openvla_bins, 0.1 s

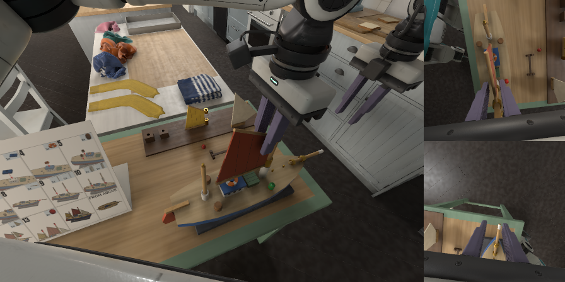R 382 -75 492, -1 63 78, 37 72 -58, 36. L 108 4 374, -2 64 77, -37 -72 59, 24. Base. Head 9 51. Camera 572, 0 -63 -77

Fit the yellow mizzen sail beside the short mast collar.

128 128 128 128 128 128 71 128 124 122 128 128 128 48 128 128 128 128 128
